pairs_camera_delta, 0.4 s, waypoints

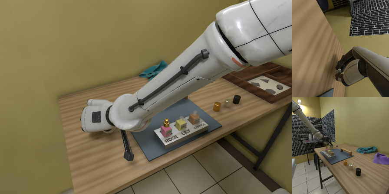R -158 105 682, 4 16 99, -100 2 4, 12, tips 20 46 177, 34 80 178, 9 80 178, -14 59 84, -31 58 76. Camera 513, -3 -82 -58

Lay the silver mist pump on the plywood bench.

position x=+0 y=+3 z=+0 rotation rx=+3.4 ry=+0.3 rz=+0.1 grip=-12 thumb thumb_x=+0 thumb_y=+5 thumb_z=-1 index index_x=+0 index_y=-1 index_z=+0 middle middle_x=+1 middle_y=-3 middle_z=-1 ring ring_x=+0 ring_y=+0 ring_z=+0 little little_x=+0 little_y=+0 little_z=+0
